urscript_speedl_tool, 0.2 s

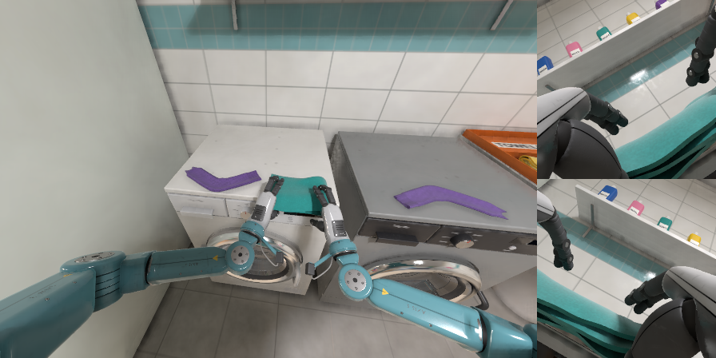R 146 424 373, -20 44 88, 8 -88 46, 95, tips 15 -8 124, 21 102 125, 4 102 126. L 31 417 403, 40 45 80, -8 88 -46, 95, tips 15 9 124, 21 -102 125, 4 -102 125. Base. Head 9 40. Camera 427, 0 65 76, 100 0 0

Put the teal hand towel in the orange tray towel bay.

speedl(in_tool([-0.007, 0.014, 0.023, 0.00, 0.00, 0.00]), a=5) # right
rq_move(1) # right
set_thumb([0.000, 0.000, 0.000]) # right
set_index([0.000, 0.000, 0.000]) # right
set_middle([0.000, 0.000, 0.000]) # right
speedl(in_tool([0.002, -0.002, -0.005, 0.00, 0.00, 0.00]), a=5) # left
rq_move(2) # left
set_thumb([0.000, 0.000, 0.000]) # left
set_index([0.000, 0.000, 0.000]) # left
set_middle([0.000, 0.000, 0.000]) # left
set_base([0.000, 0.000, 0.00])
set_head([0.00, 0.00])
